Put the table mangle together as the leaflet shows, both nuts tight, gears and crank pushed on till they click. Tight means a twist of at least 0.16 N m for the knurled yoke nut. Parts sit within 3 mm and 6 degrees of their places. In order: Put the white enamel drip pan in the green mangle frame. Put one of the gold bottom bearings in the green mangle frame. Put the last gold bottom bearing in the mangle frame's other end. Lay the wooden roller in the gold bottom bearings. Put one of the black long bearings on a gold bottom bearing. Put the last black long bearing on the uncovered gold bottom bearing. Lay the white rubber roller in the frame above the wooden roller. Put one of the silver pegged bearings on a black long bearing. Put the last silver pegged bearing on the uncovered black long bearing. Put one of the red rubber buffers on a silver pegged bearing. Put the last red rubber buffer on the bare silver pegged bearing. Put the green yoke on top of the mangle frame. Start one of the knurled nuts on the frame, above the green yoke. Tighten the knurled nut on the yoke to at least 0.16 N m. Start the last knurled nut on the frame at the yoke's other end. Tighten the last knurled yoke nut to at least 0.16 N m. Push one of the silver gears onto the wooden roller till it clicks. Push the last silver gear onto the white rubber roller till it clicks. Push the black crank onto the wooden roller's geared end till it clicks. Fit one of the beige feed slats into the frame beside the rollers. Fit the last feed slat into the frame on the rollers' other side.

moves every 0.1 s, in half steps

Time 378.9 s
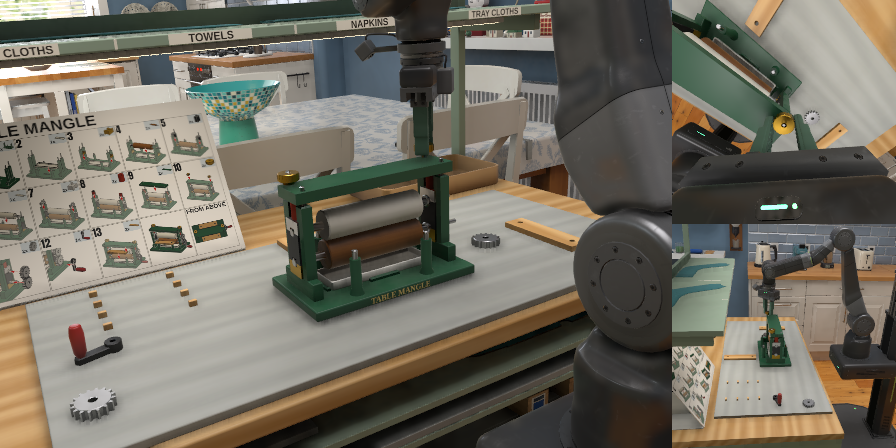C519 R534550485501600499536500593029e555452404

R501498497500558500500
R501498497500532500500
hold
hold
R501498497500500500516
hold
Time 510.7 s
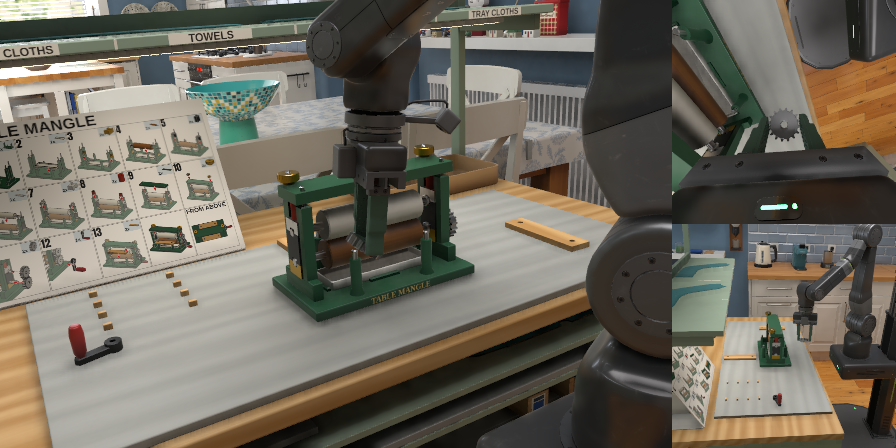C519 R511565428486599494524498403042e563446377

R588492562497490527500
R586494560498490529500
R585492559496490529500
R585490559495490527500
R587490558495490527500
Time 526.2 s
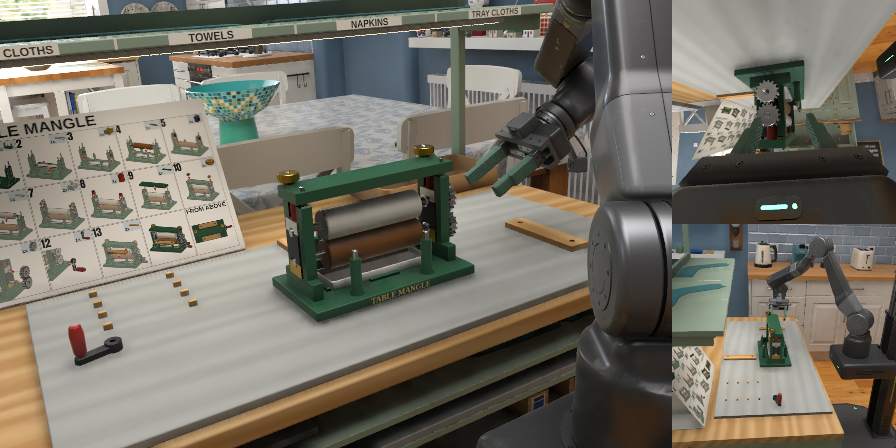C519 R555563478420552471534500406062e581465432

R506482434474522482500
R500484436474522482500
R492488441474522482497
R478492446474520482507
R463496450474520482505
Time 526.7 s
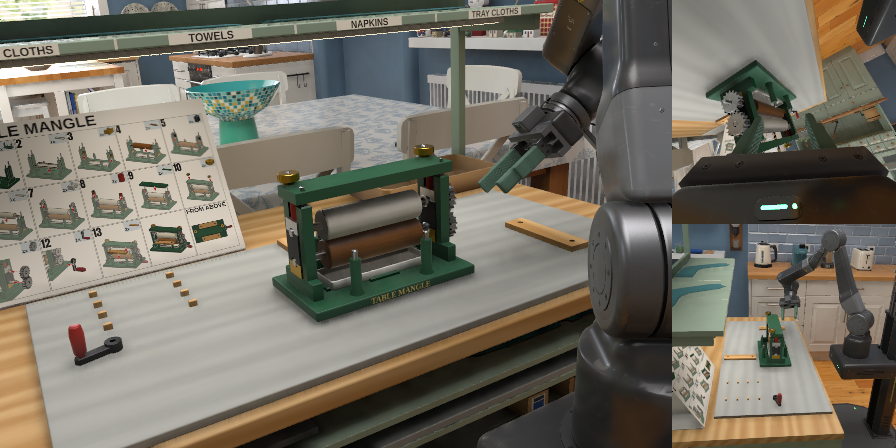C519 R554560462424559474512473404059e578456417

R449498453476522481500
R441500453476522481506
R436500453474522482500
R434500454474522482490
R434500454475522484497
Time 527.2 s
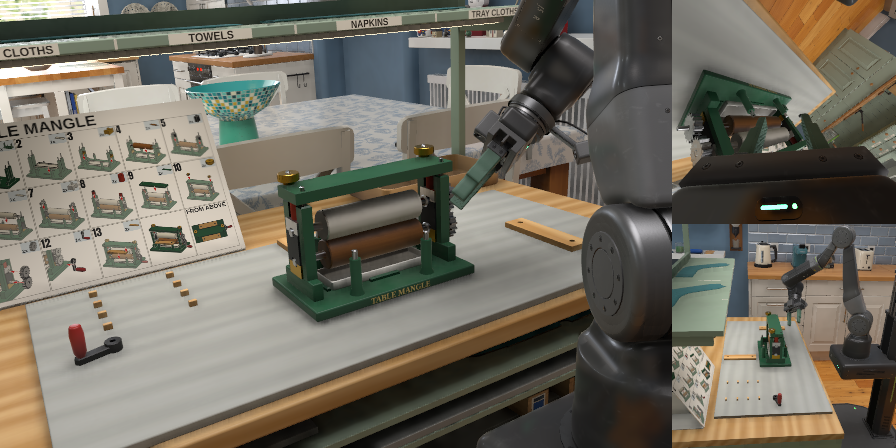C519 R538560450430566474486451414049e570450404

R435500455475522484500
R438498457474522482500
R437496455476522481497
R434498454477522483500
R433498456475524484493
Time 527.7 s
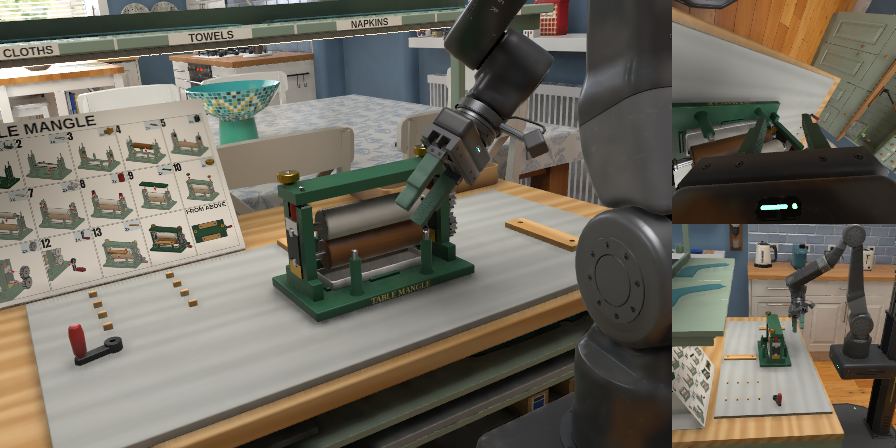C519 R521560438436572473460438432048e565448392

R436500457474524482500
R438500457474522482500
R433502461477524483500
R429502468477526485500
R427504475479528484500
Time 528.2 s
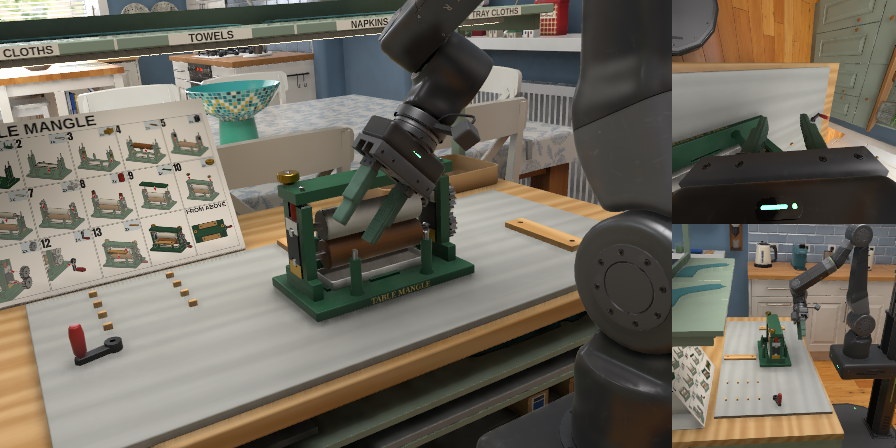C519 R503561427442575470437434459045e561447387

R429508481481528483503
R427510482481528483500
R426512482481528483500
R426510484483530483496
R428508483483530483500
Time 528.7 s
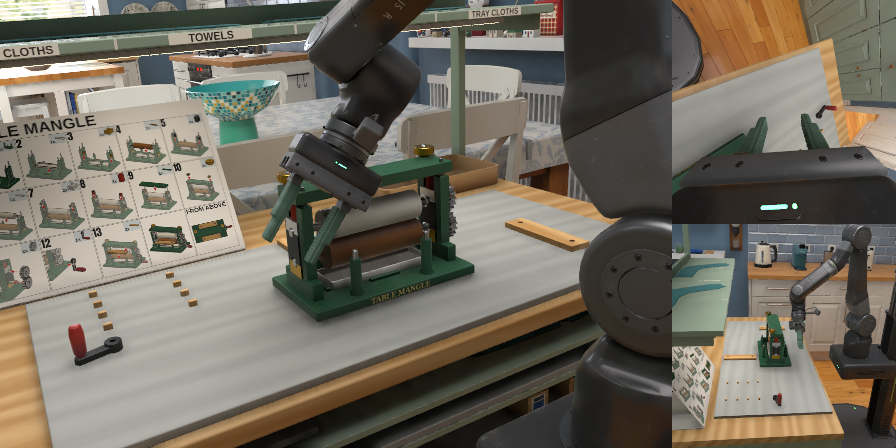C519 R483564422447580471419442489048e552448388

R427508482483530483500
R427508482483530483500
R426506484481528483500
R425504487481528483500
R426508490483530483500
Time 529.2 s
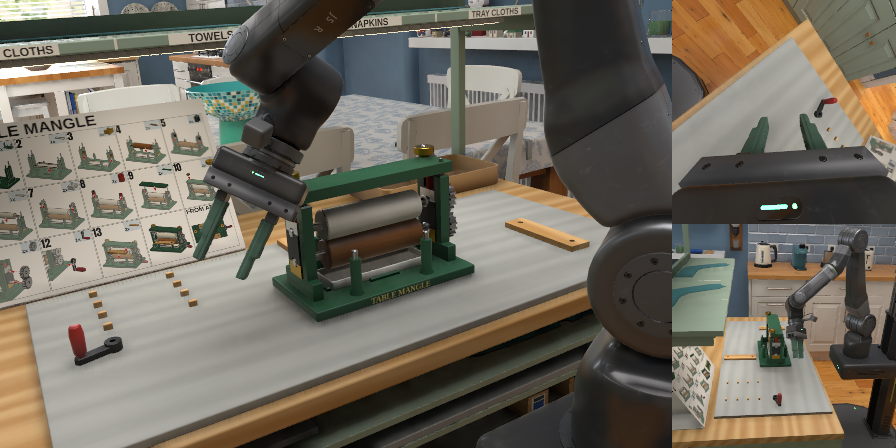C519 R462566418453583471412458521044e540452390

R428510496483530483500
R432516506481530483503
R434518511481530483497
R438520516483528483500
R440520517484528485494
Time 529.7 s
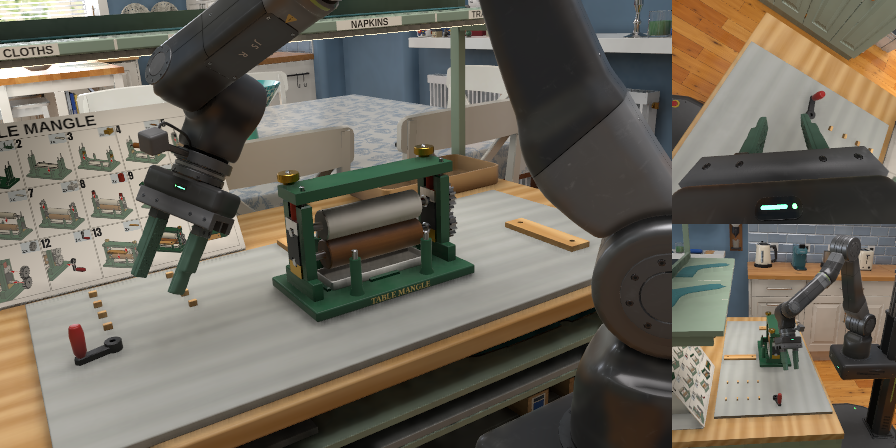C519 R443570419460586469416479550047e524459395

R441520519484530485500
R441520519484528485500
R447522517486524486500
R456528514490518489500
R469532509494512494500
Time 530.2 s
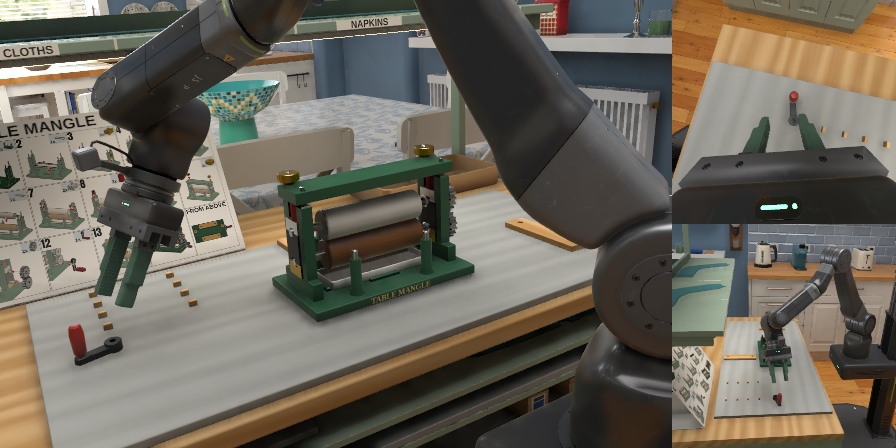C519 R428577424465587466428498570041e510469400

R479534506497506497503
R486534503498502501500
R492534501
R497524503
R499514503500500500503
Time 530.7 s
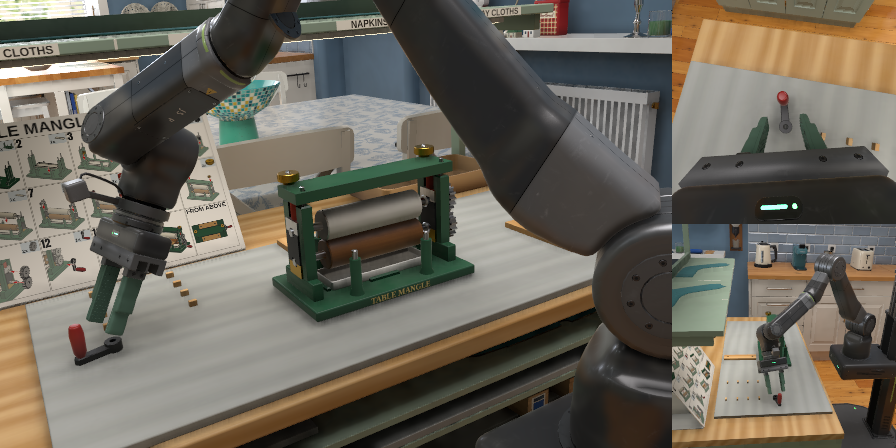C519 R424586425465587465430500572044e503475403

R501506502500500500496
hold
hold
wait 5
R504496501
hold
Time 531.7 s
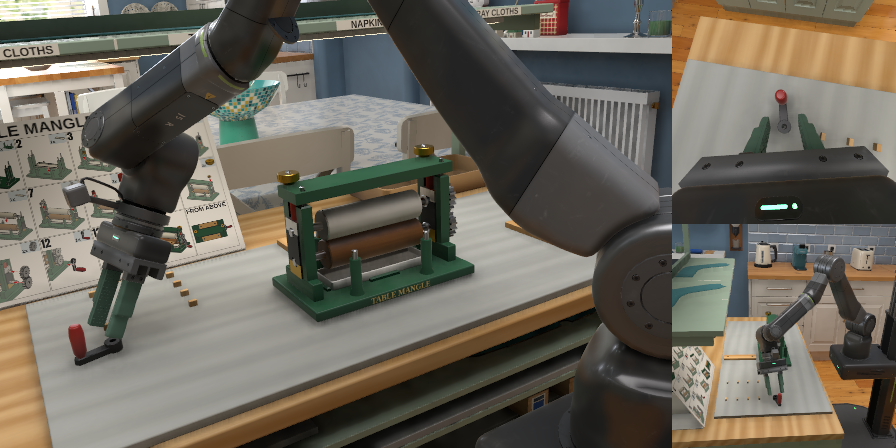C519 R424587426465587465430500572040e503476404

hold
hold
R502498499501500502503
R504502499
R504506499500500500496
R504510501
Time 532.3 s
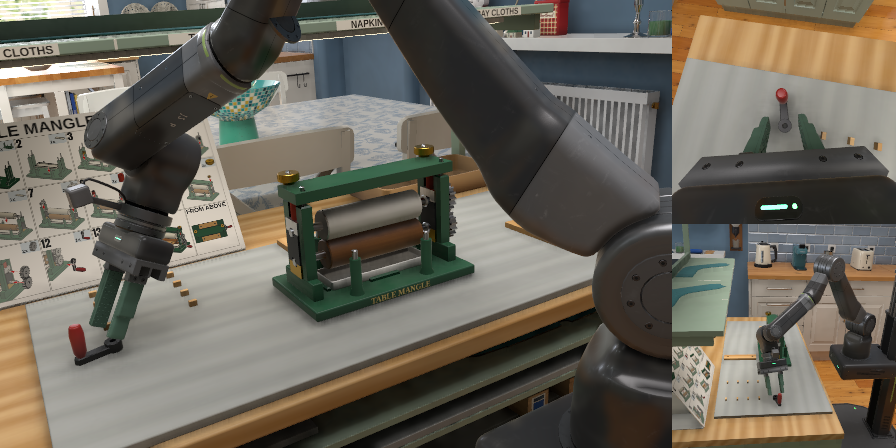C519 R424588426464587465430500572040e503476404

R503510501
R504510501
R503508501
R503508501
R502508499
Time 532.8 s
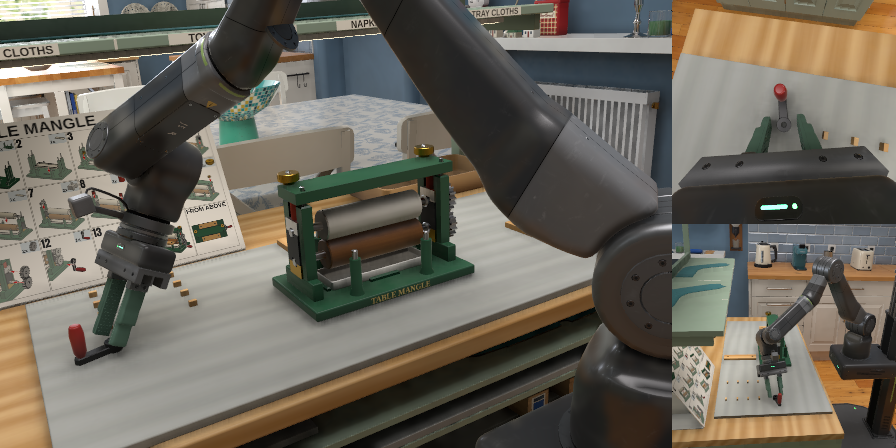C519 R424591426465587465430500572036e502478405

R504506499500500500503
R504504499
R502502499
R502502499500500500496
R502502499
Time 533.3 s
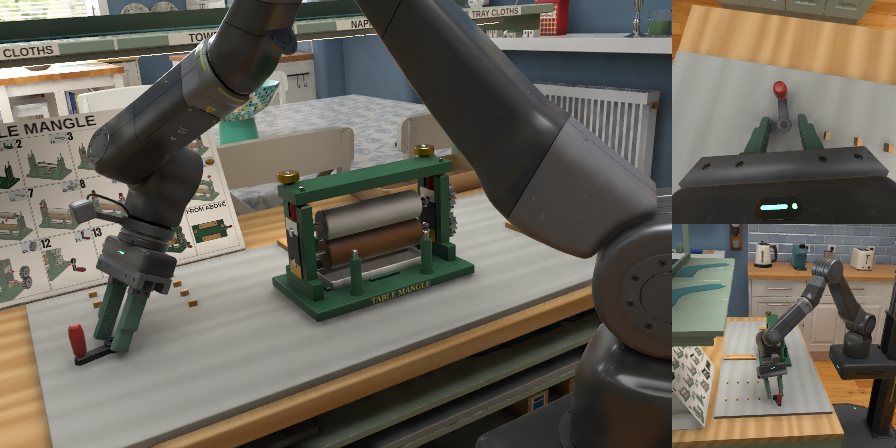C519 R424593426465587465430500572039e501478405

hold
R503498501500500500506
hold
R502498499
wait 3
R502498499501500502465
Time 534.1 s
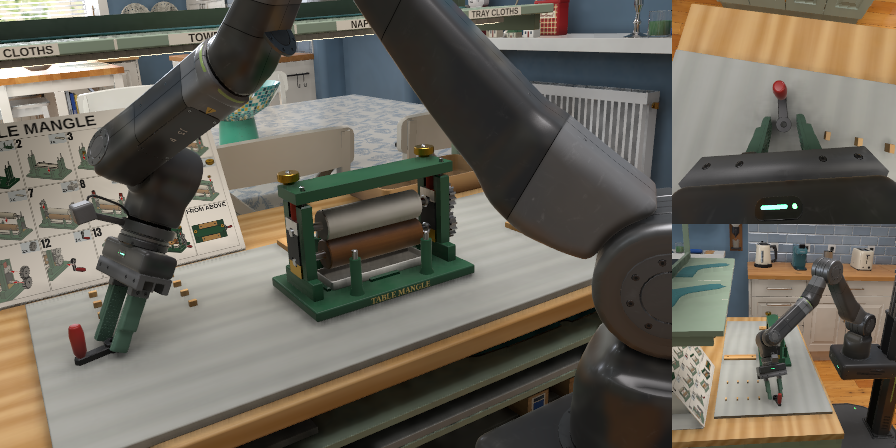C519 R424593426465587465430500572035e501479405

hold
hold
hold
hold
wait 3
R502492499
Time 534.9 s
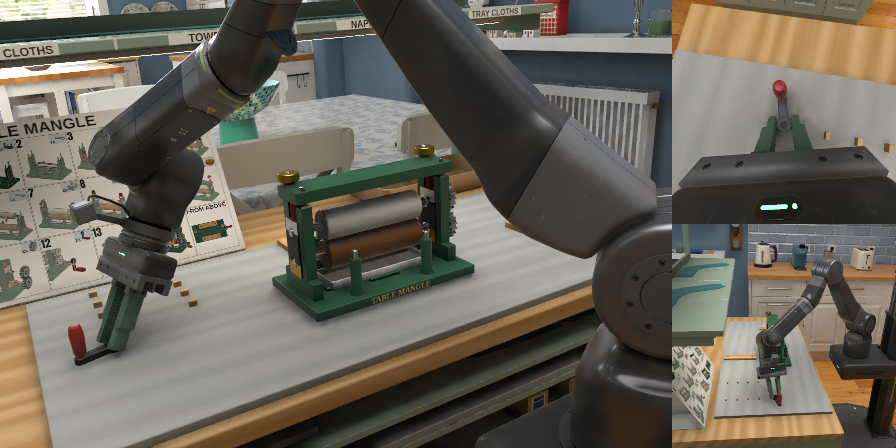C519 R424593426464587465430500572021e501478405

R504484499
R506470498
R509460497
R518452496503496503500
R527450492506490506500
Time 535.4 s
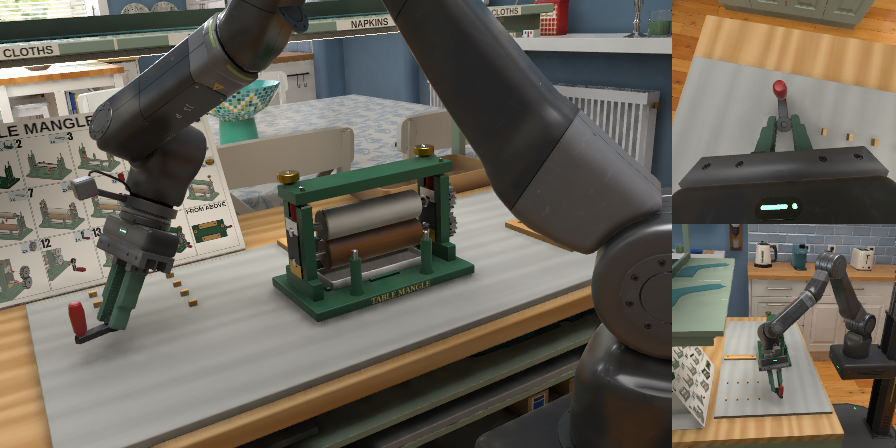C519 R427584425464587466429497570021e505474403

R540452488510484509500
R553460481513478512500
R565464479516474515500
R571464479517472517500
R574462480517470517500
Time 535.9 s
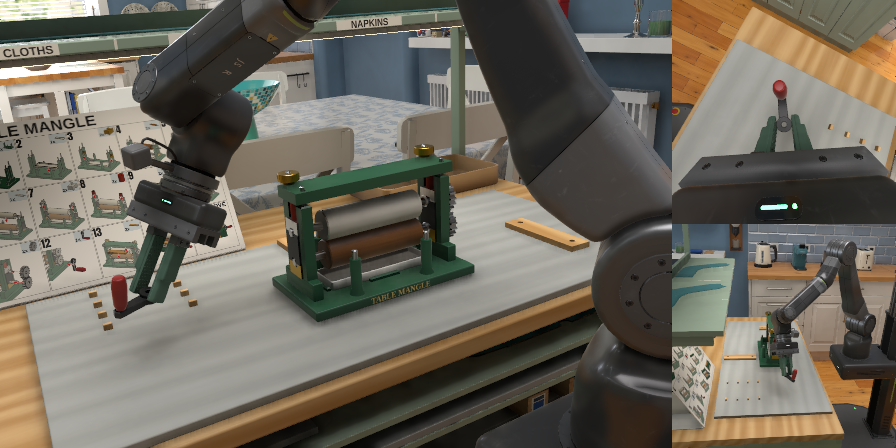C519 R442573420459586470417478551021e520462397

R572460480517470517500
R573466484517470517500
R573472491518472519500
R575480501518472519500
R575484507517470517500
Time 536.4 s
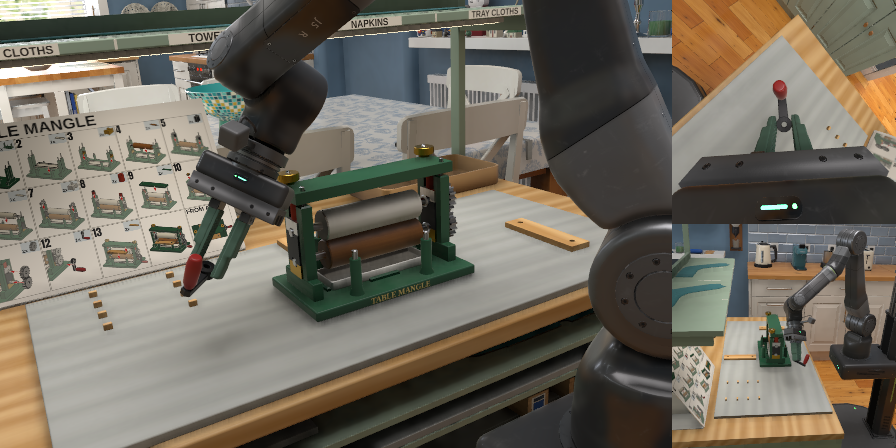C519 R462566418452583472413457522021e538452391

R574488511517470517500
R575488513517472517500
R576490515519472517500
R574492518519470517500
R576494517517470517500
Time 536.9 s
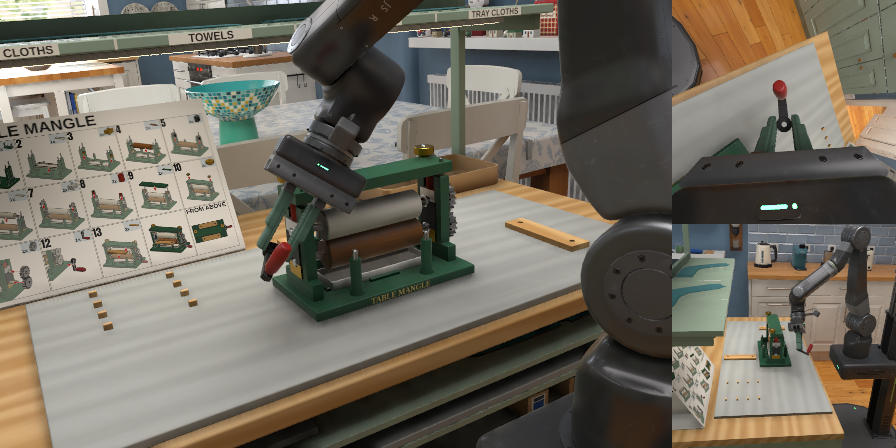C519 R482564423446579471419442490021e551449389

R578494516517470517500
R579494514519470517500
R578494514519472517500
R577496519519472517500
R575498526519472518500
